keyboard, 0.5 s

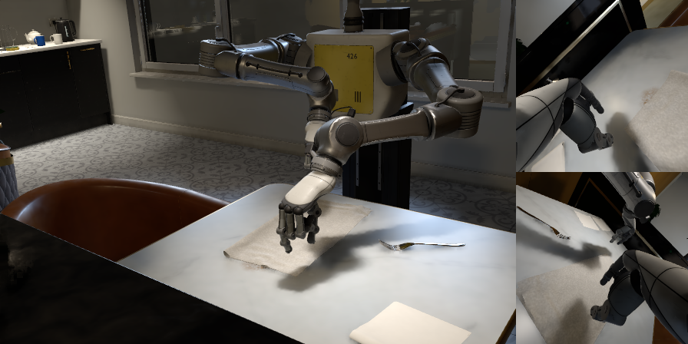R 135 486 1321, -10 99 -11, -17 -13 -98, 28, tips 14 21 133, 16 83 137, 7 47 80, -11 43 71. L 55 501 988, -1 100 -3, 78 3 63, 27, tips 14 -21 134, 16 -81 136, 7 -47 80, -11 -44 71. Camera 588, -2 33 94, 100 6 0

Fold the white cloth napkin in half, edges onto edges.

R> a67 r1 s38 k4 q17 j8 x3 thumb 0 2 0 index 0 -4 0 L> a1 r1 w7 k2 e18 x1 thumb 0 -1 0 index 0 2 1
